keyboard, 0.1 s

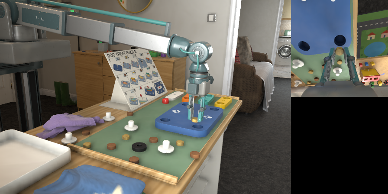R 185 309 858, 0 100 0, 81 0 -59, 25. Camera 389, 0 27 96, 100 -1 0

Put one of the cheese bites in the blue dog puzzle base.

> d2 f1 w1 x2
